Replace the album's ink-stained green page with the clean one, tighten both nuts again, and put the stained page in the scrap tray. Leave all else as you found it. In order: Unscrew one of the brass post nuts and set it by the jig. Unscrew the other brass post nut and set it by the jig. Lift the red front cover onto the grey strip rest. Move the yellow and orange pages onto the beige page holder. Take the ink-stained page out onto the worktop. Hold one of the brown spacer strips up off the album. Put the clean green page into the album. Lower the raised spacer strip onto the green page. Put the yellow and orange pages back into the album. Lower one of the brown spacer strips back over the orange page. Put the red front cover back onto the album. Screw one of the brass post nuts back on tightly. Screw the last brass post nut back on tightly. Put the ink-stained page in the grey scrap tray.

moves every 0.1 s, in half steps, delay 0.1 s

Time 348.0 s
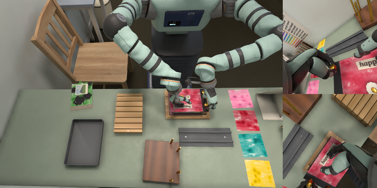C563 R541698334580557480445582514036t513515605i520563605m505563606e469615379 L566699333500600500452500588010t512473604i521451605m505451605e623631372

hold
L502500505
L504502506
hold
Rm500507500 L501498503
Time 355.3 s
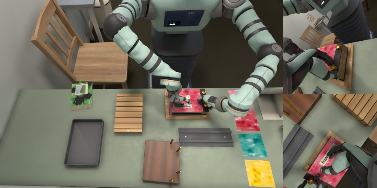C563 R541698334580557480445582514036t513515605i520563605m505563606e469615379 L566702333501600500579499439026t513480605i521441605m505441605e626655372

L502496501499390502500
L502496501497390501500
L501496503497390501500
L501496503499392502500
L498496504499394502500
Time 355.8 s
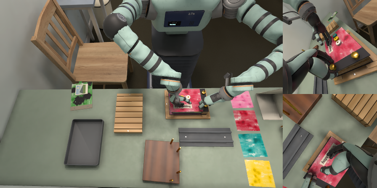C563 R541697334580557480445582514036t513515605i520563605m505563605e469616379 L566702333502600500593498537026t513480605i521441605m505441605e646648382

L496496503499396502500
L497496501496396503500t500499500i499501500m500501500
Rm500507500 L499496502497394501500t500494500i499505500m500505500
L497496501498390499500
L497498501498390499500i500505500m500505500e416474459
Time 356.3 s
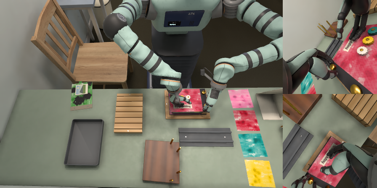C563 R541697334580557480445582514036t513515605i520563605m505563605e469616379 L566702334500600501519499598021t513477605i520444605m505444605e642641380

L497496501496390498500t500495500i500505500m500505500
L499494502497446496500t500496500i500505500m500505500
Rm500507501 L500496500499536497500t500501500i500505500m500505500
L502498501501592498500t500498499i500501499m500502499
L504498502498608499500t500493498i500502499m500502498e580530537
